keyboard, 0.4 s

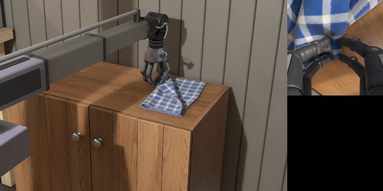R 56 751 1760, 0 100 0, -85 0 -52, 15, tips 18 -16 144, 18 14 145, -18 15 145, -18 -15 145. Camera 1568, 0 42 91, 100 -1 0

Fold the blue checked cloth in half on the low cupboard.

> d5 w2 x15 thumb 0 4 0 index 0 -3 0 middle 0 -4 0 ring 0 3 0
